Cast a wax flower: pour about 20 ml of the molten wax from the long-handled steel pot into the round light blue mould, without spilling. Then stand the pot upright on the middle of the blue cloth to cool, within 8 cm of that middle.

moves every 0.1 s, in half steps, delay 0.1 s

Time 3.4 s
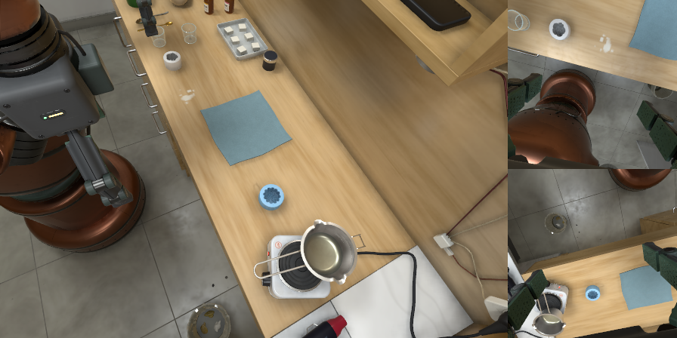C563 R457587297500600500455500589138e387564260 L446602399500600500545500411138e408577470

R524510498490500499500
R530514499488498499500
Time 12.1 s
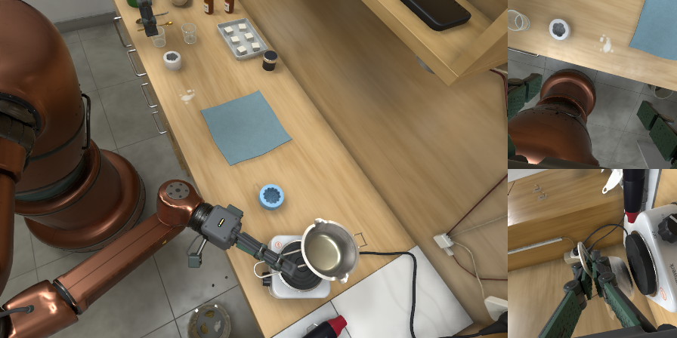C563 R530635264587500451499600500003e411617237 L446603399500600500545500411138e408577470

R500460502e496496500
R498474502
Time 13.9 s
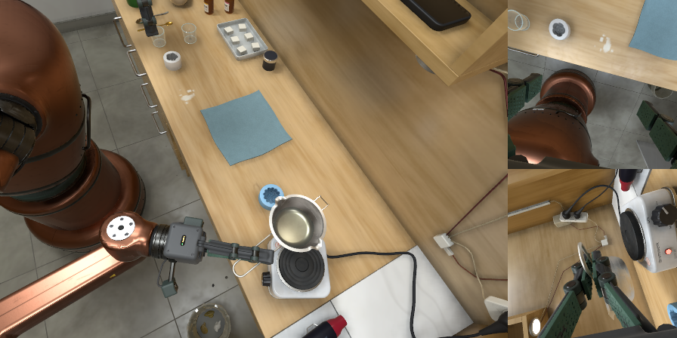C563 R517633270599504491496600502003e378631231 L446602399500600500545500411138e408577470

R464514522502452502500e426536513
R467514525504452504500e444536512
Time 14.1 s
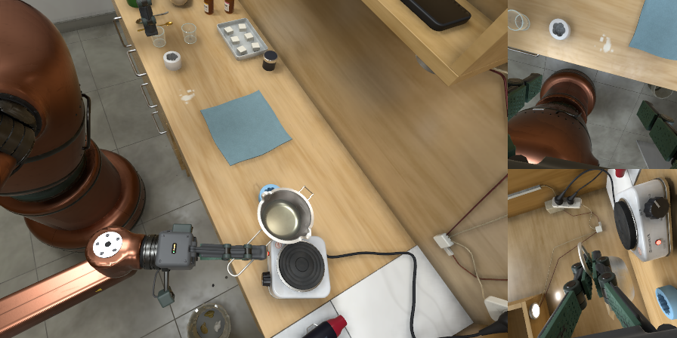C563 R514634271600505504494600502003e370634231 L446602399500600500545500411138e408577470

R469516525504452504500
R473514525504454504500
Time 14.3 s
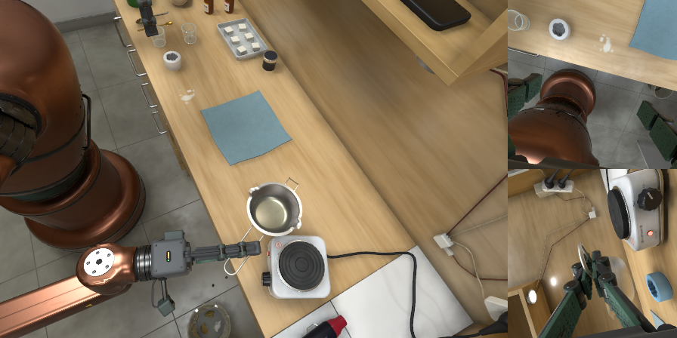C563 R511636273598507518493600501003e365636232 L446602399500600500545500411138e408577470

R475514528504454502500
R479516530504454502500
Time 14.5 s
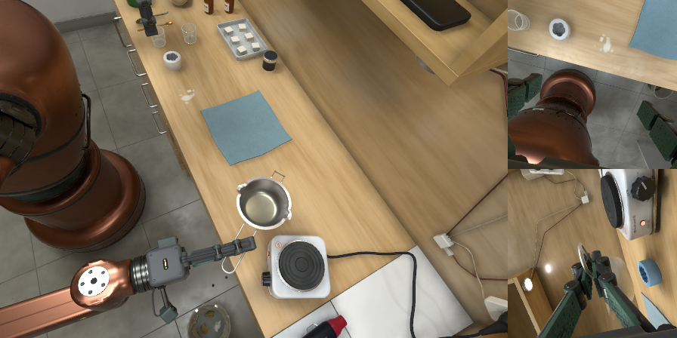C563 R509637275595508531491600501003e362639233 L446602399500600500545500411138e408577470

R483516532506454505500
R484516535506454505500
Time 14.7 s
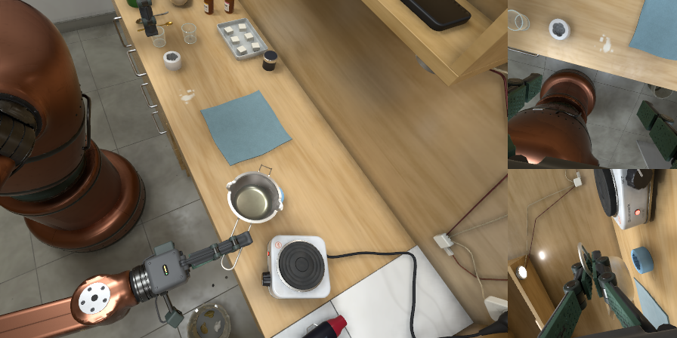C563 R507638278589508544490600501003e362641233 L446602399500600500545500411138e408577470

R488516537504454504500
R488514535504458504500
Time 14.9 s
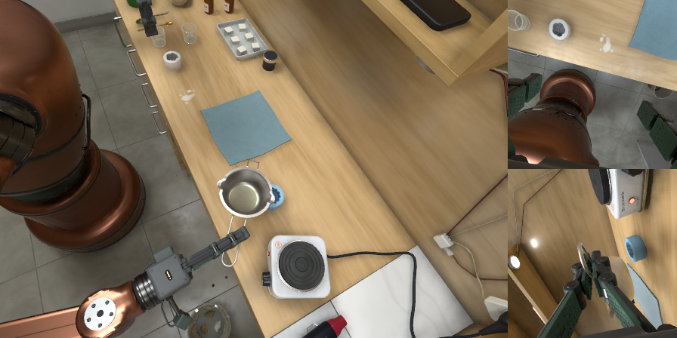C563 R506640281583509556488599501003e364641233 L446602399500600500545500411138e408577470

R491512531504464502500
R494508523504474502500
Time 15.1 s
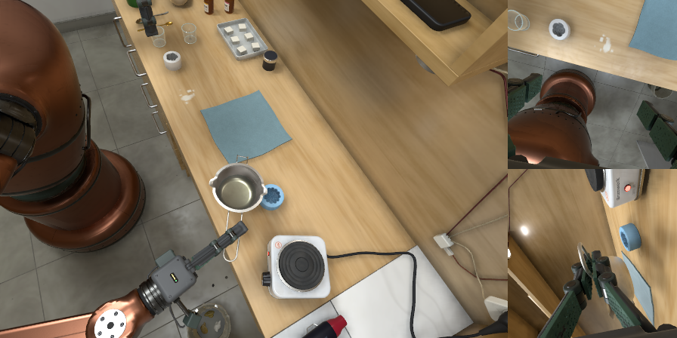C563 R505641284575510566487599500003e367641232 L446602399500600500545500411138e408577470

R496504518502484502500
R499502510500492502500
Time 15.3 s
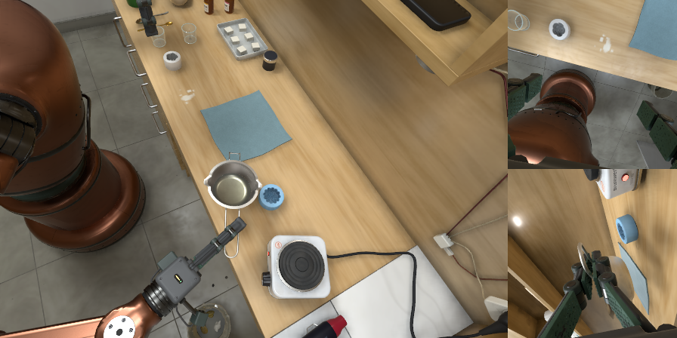C563 R505642285569509571487599500003e371641232 L446602399500600500545500411138e408577470

hold
hold
